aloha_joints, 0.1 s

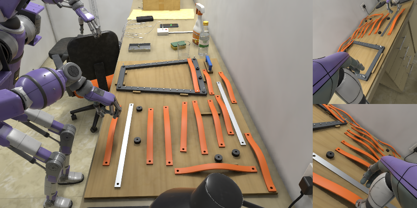R joints 117 69 -94 130 48 -69 71, 483 -222 875, 1 0 -100, 100 -2 1, 34, tips 15 22 124, 24 71 125, 7 72 125, -10 40 66. L joints 99 125 -62 135 122 -54 -28, 300 356 987, 1 0 -100, -82 57 -1, 96, tips 15 12 123, 21 -106 124, 4 -106 125, -13 -107 122. Torso joints 348. Base. Camera 689 -952 1479, -2 79 -61, 100 0 -3
[1.736, 2.189, -1.080, 2.353, 2.131, -0.935, -0.491, 1.00, 0.015, 0.012, 0.123, 0.021, -0.106, 0.124, 0.004, -0.106, 0.125, -0.013, -0.107, 0.122, 2.050, 1.205, -1.643, 2.271, 0.842, -1.206, 1.236, 0.36, 0.015, 0.022, 0.124, 0.024, 0.071, 0.125, 0.007, 0.072, 0.125, -0.010, 0.040, 0.066, 0.348, 0.000, 0.000, 0.000]

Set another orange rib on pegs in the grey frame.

[1.738, 2.190, -1.082, 2.353, 2.133, -0.935, -0.494, 1.00, 0.015, 0.012, 0.123, 0.021, -0.106, 0.124, 0.004, -0.106, 0.125, -0.013, -0.107, 0.122, 2.051, 1.203, -1.643, 2.270, 0.844, -1.209, 1.235, 0.36, 0.015, 0.022, 0.124, 0.024, 0.071, 0.125, 0.006, 0.071, 0.125, -0.010, 0.039, 0.065, 0.348, 0.000, 0.000, 0.000]
